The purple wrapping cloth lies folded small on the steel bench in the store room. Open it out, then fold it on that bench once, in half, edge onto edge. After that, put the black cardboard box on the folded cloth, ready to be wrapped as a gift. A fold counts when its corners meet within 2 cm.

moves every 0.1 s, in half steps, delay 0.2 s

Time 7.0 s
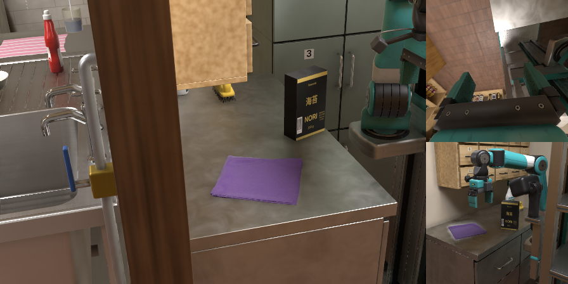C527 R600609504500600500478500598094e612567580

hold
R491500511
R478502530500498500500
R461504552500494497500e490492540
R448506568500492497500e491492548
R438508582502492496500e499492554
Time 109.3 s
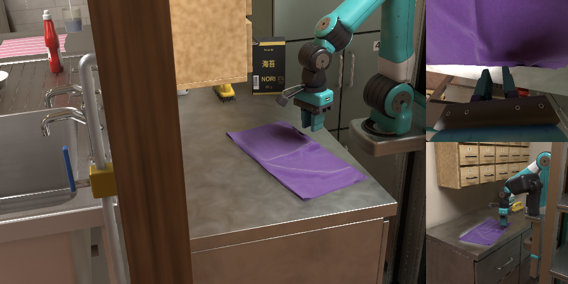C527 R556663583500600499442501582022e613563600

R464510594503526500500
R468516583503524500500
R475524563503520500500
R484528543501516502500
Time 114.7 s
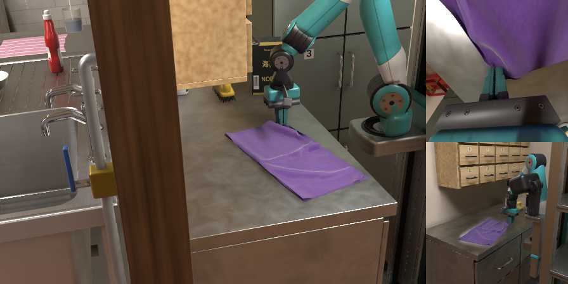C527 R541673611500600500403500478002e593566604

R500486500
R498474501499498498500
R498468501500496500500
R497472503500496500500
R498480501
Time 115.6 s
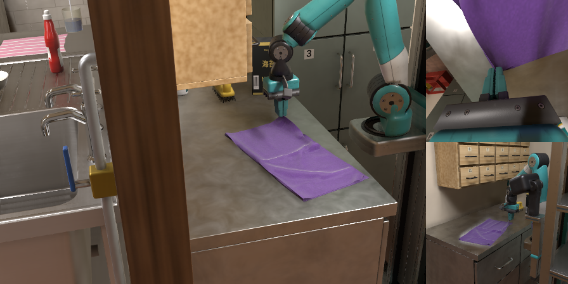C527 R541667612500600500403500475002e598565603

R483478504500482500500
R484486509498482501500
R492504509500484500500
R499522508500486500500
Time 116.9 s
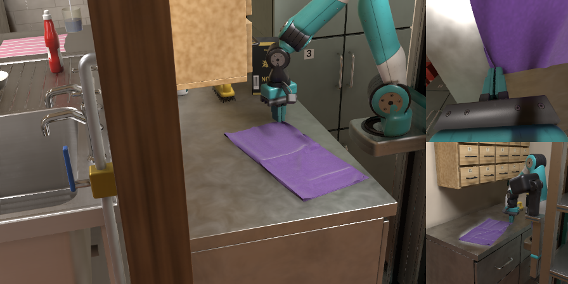C527 R539673615500600500409500458002e592566605

R514500507
R512496505
R510474502501500502500
R509454492501504502500
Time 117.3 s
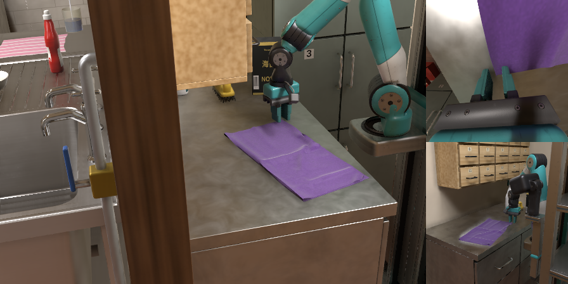C527 R542672616500600499409500458022e594566605

R518456463500512500500
R529470430500520500500
R537484408502522499500
R541490397500524500500
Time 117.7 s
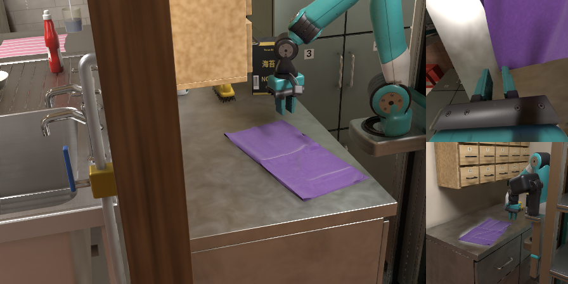C527 R546664608499600500406499466022e605563602

R542496395499526498500
R542496398499526498500
R544496394499526498500
R543498397498524501500
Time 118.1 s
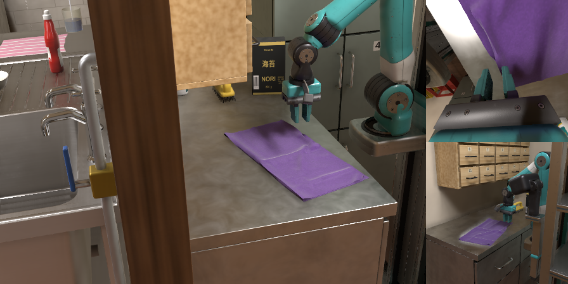C527 R554663586500600501401500484022e613563600

R546500394498526501500
R546500397499528498500
R547500399499530498500
R549502400499532498497
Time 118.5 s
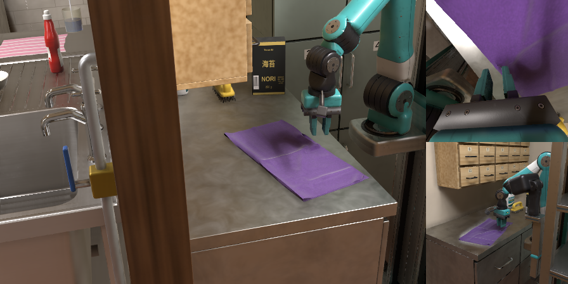C527 R564662564499600501400499503022e613563599

R550504399497534500500
R550506399497532500500
R552508400499532498500
R547514407499532498500
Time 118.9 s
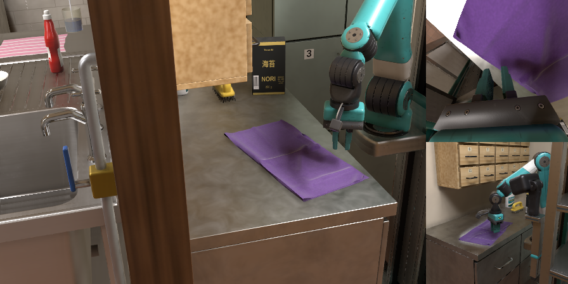C527 R576663541499600501404499530019e610563593

R534528432499526498500
R519536457499518498500
R509526479
hold
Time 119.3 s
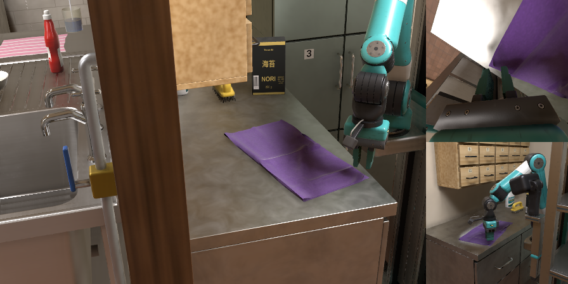C527 R582669528500600501411500545019e606566581

R500500500498500501500
hold
hold
R497510500
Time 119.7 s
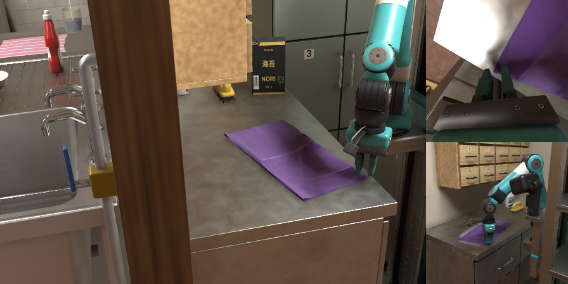C527 R582669528499600500411499545019e606566580

R496518501499498498500
R494522502499496498500
R495518504500496500500
R497512503
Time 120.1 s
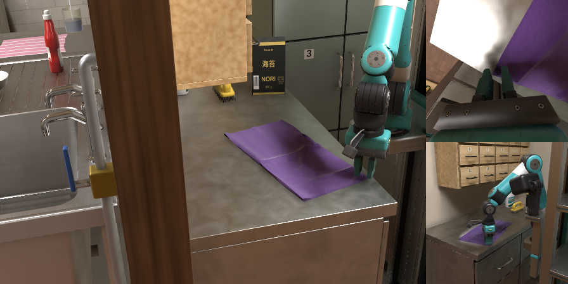C527 R581673528500600500410500544019e605566578

hold
R500500500
R502498499500500500493
hold
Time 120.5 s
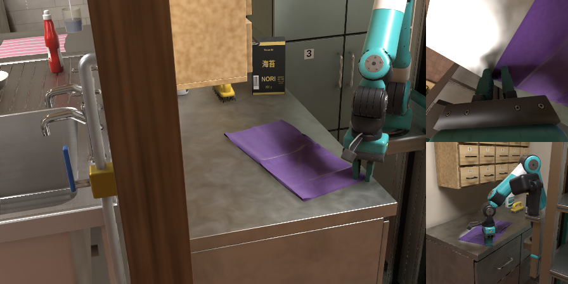C527 R581673529500600500410500543019e604567577

R500500500
hold
R500500500500500500496
R500500500
hold
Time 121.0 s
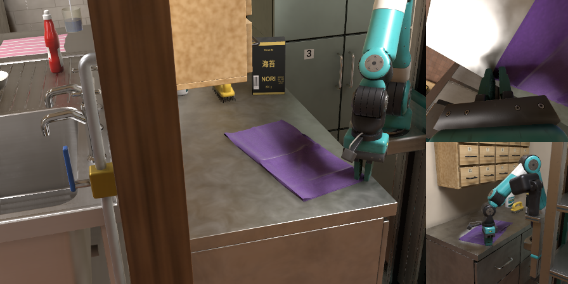C527 R581673529500600500410500543005e604567577

hold
R500500500500500500495
hold
hold
hold
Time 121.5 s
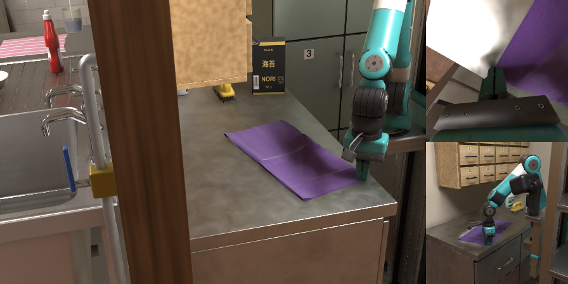C527 R581673529500600500410500543001e604567577

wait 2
R500484503501496502500
R500470506504494505500
R501464507502494506500
R502474506504494507500
R508494503505494509500
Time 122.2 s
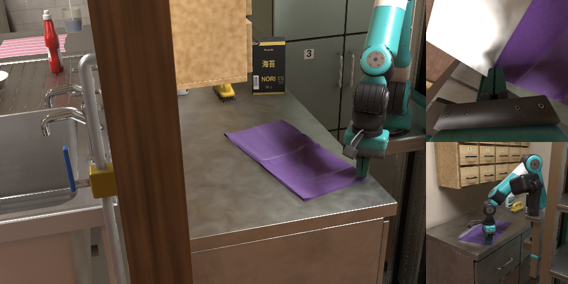C527 R581669529497600501409497540001e607566581

R511514498506492510500
R512526495506492510500
R510530494505494509500
R507520496
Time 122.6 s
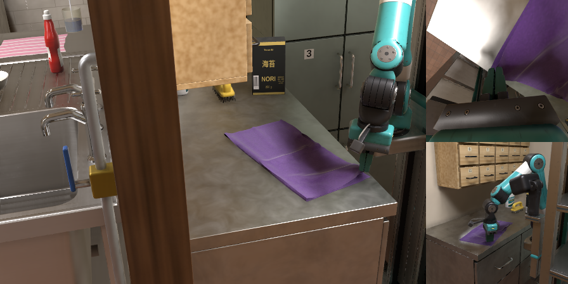C527 R583669530491599504407490536001e608566579

hold
hold
hold
R490484503
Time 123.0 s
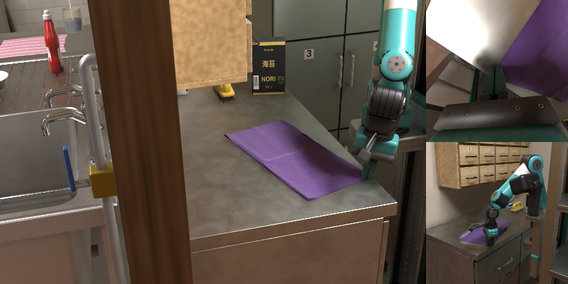C527 R584673529488599506407487534001e608567577

R480468507499500498500
R474456509497500497500
R474456509498500494500
R474454509
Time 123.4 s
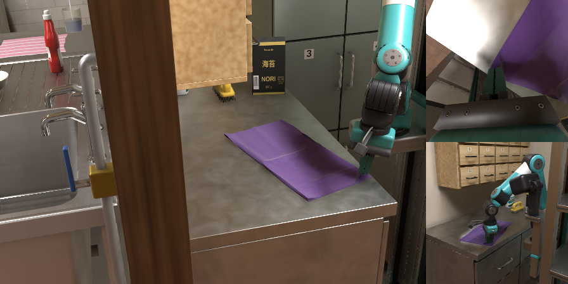C527 R581667530489599505407488534001e609565581

R474454509500500497500
R474452509500500497500
R474454509
R485460510499500498500
